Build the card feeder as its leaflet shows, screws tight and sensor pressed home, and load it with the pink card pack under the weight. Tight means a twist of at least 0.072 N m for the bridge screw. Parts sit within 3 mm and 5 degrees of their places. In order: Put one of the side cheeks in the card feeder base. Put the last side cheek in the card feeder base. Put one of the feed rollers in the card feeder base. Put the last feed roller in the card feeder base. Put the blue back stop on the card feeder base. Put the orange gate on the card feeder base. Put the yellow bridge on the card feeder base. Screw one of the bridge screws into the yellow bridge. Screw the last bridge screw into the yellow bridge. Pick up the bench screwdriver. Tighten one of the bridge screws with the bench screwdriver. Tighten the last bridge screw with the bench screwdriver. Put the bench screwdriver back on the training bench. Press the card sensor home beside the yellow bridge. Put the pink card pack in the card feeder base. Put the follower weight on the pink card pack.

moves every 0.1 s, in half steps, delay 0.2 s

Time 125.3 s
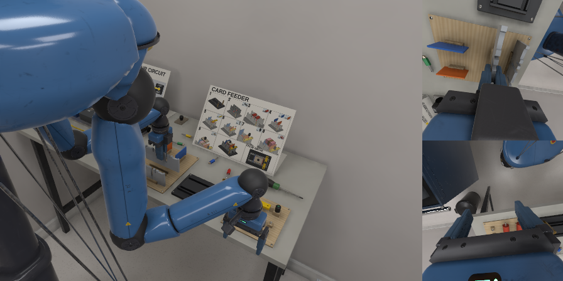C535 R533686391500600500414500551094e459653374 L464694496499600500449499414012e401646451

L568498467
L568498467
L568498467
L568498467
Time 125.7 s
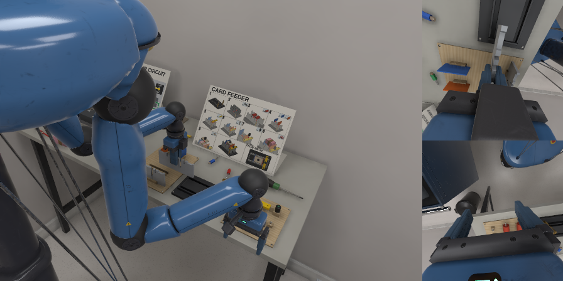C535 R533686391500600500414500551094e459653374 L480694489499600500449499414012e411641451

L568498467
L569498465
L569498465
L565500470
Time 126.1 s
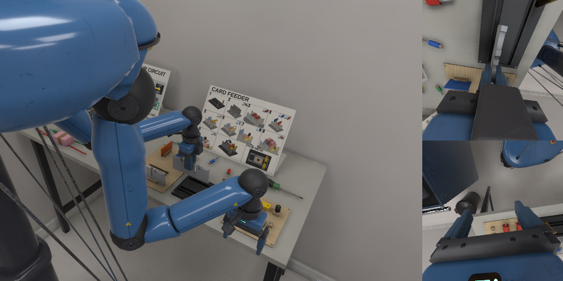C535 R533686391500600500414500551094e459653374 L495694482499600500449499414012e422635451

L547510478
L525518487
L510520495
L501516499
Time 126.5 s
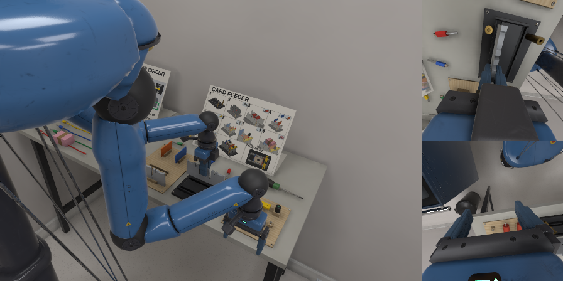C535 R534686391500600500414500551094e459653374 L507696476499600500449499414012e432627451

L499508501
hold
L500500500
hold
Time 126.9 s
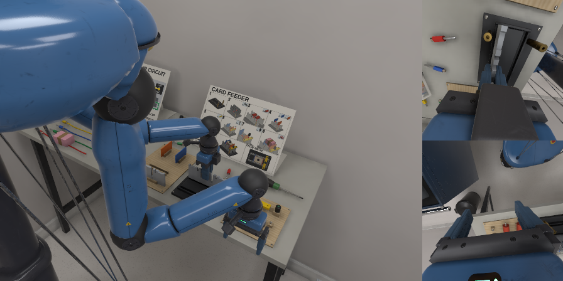C535 R533686391500600500414500551094e459653374 L507699476500600500449499414012e432627451

hold
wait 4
L500500500
L500502500
L499506499
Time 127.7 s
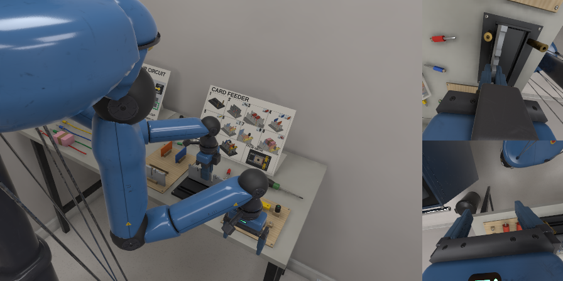C535 R533686391500600500414500551094e459653374 L507699476500600500449499414012e433626451

L499508499
L500510500
L500512500
L499512499
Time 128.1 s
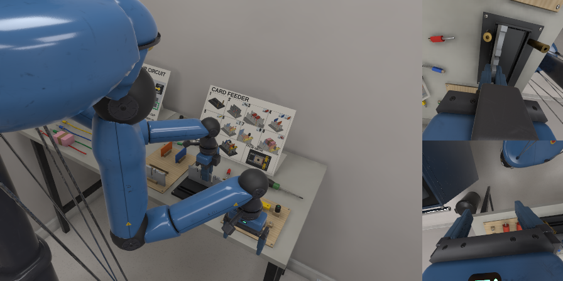C535 R533686391500600500414500551094e459653374 L507701476500600500449499414012e433626451

L500510500
L500508500
hold
hold
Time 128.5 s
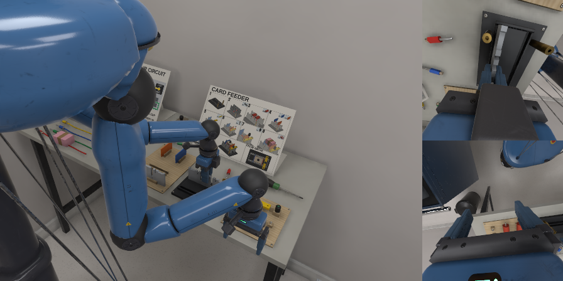C535 R533686391500600500414500551094e459653374 L507703476499600500449499414012e434625451

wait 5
L499504499500500500518
hold
hold
hold
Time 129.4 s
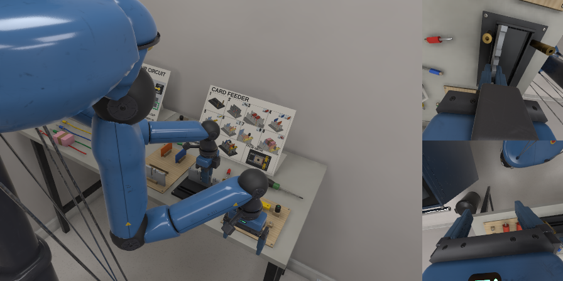C535 R533686391500600500414500551094e459653374 L507703476500600500449500414012e434625451

hold
hold
L500498500
hold
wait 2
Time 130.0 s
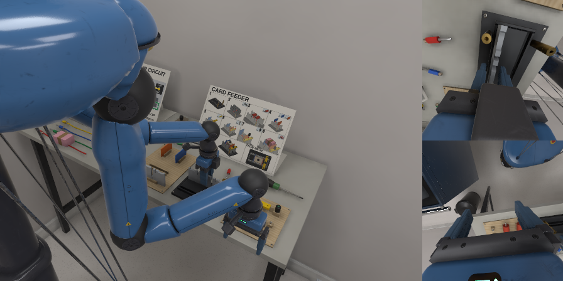C535 R533686391500600500414500551094e459653374 L507704476500600500449500414030e434625451

L500490500
L500478500
L500462500
L496450502
L476452505
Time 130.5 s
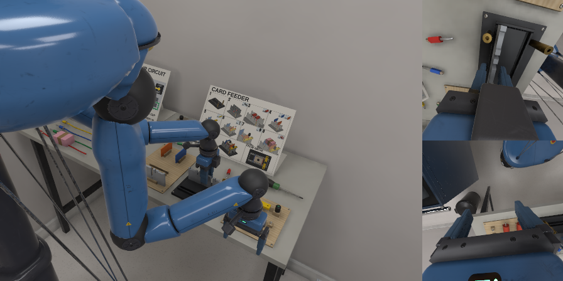C535 R533686391500600500414500551094e459653374 L507701476500600500449500414030e432627451

L451464510
L430482515
L416496518
L410502519
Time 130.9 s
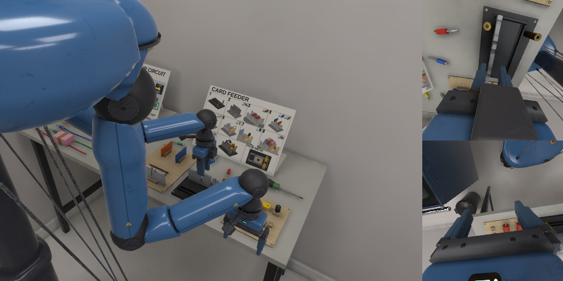C535 R534686391500600500414500551094e459653374 L500691477500600500449500414030e423635450

L410500519
L410502519
L410502516
L412502517
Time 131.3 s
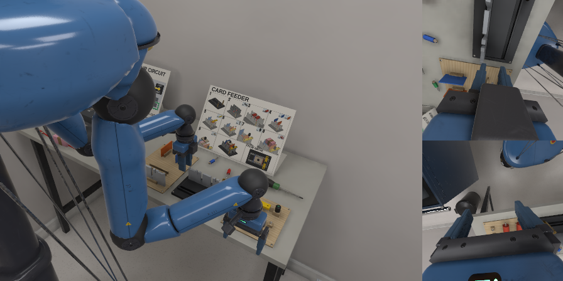C535 R533686391500600500414500551094e459653374 L481691481500600500449500414030e407644448

L413502518
L412502517
L414504517501500501500
L428518513
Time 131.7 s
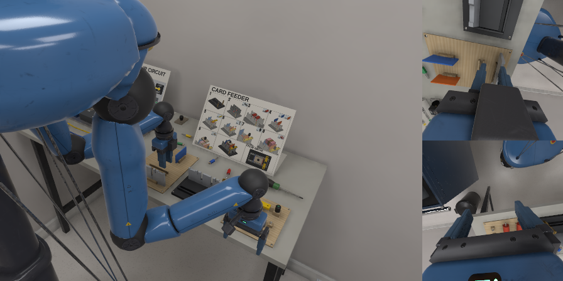C535 R533686391500600500414500551094e459653374 L462691485500600500449500414030e393649444

L448536510
L473550506
L493554502
L501540501
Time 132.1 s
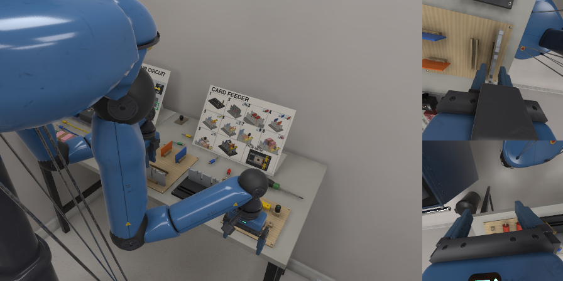C535 R533686391500600500414500551094e459653374 L448697488500600500449500414030e384651440

L501524499
L500510500
hold
hold
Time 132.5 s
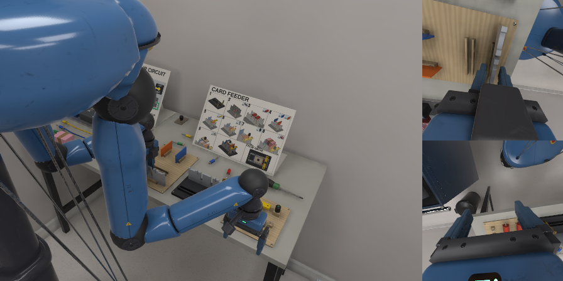C535 R534686391500600500414500551094e459653374 L448705488499600500449500414030e384652440

hold
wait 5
L499500499500500500470
hold
hold
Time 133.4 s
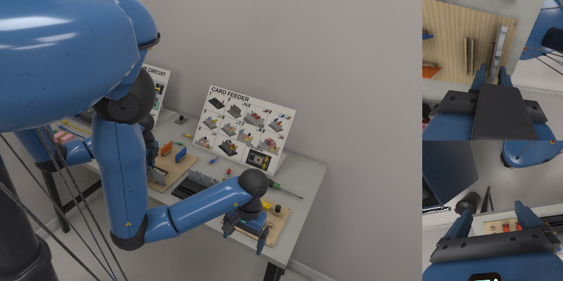C535 R533686391500600500414500551094e459653374 L448705488499600500449500414030e384652440

hold
hold
hold
hold
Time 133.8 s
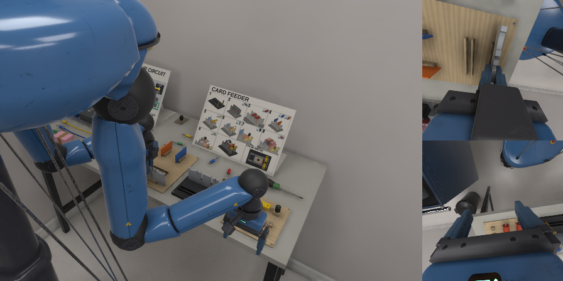C535 R533686391500600500414500551094e459653374 L448705488499600500449500414012e384652440

hold
L500492500
L501482499
L501466499
L503454497
L518456492
L535466483
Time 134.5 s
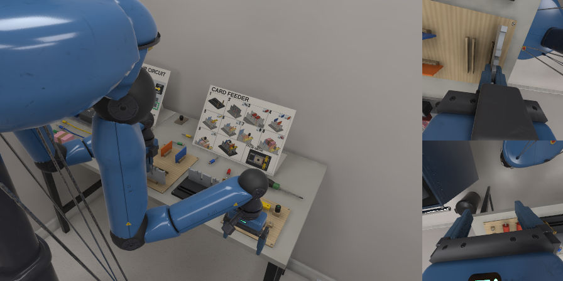C535 R533686391500600500414500551094e459653374 L448699488500600500449500414012e384651440

L553482475
L564494469
L569498468
L569498468
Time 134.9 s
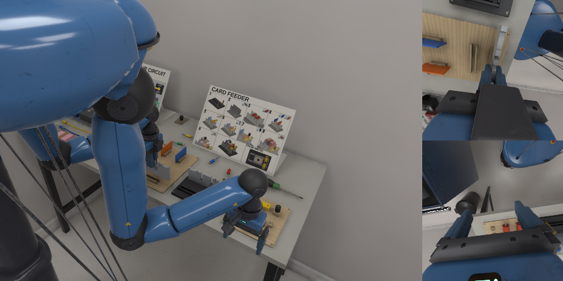C535 R533686391500600500414500551094e459653374 L457694483499600501449500414012e391650442

L569498465
L569498465
L569498465
L569498465
